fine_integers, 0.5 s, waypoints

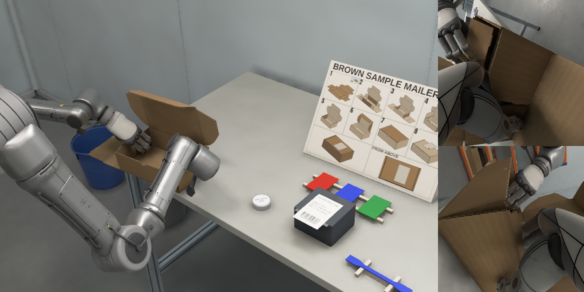R 638 -119 855, 66 29 -70, -14 96 26, 38, tips 14 25 134, 25 80 135, 6 79 135, -11 76 132. L 609 104 821, 54 1 -84, 1 100 1, 0, tips 18 -44 134, 21 -58 135, 6 -56 134, -12 -55 131. Base. Camera -249 -1177 1846, 56 60 -57, 69 -72 -8
63792,-11935,85516,-398,23740,3838,3801,1442,2503,13353,2452,7955,13508,612,7892,13491,-1125,7632,13154,60899,10380,82077,145,25674,136,0,1754,-4417,13353,2137,-5752,13476,620,-5640,13444,-1186,-5453,13069,0,0,0

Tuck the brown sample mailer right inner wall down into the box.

64098,-11988,85005,-708,23271,2946,1285,1415,3904,13074,2377,6941,13383,609,7314,13416,-1122,7230,13152,60839,10641,81152,134,25761,246,0,2133,-7381,11945,2134,-4052,12742,564,-4915,13052,-1128,-5080,12893,25,-5,0
